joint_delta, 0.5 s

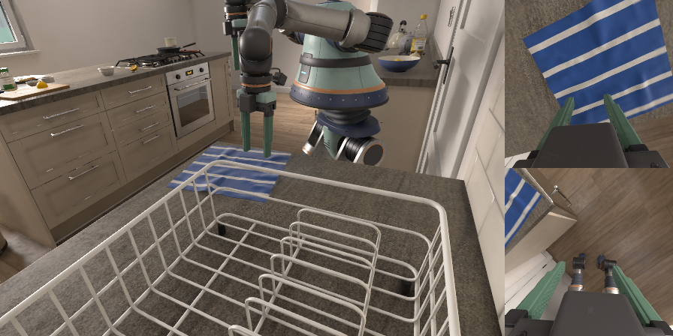R joints 122 -4 -102 73 -56 87 -108, 404 74 1093, 0 0 -100, 0 -100 0, 80. L joints 106 -20 109 90 77 75 147, 465 401 957, 4 1 -100, 55 -83 2, 50. Torso joints 348. Camera 650 995 1236, -24 -85 -47, -95 30 -5

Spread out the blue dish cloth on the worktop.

R501500500500500500500500 L495510516545560405420500
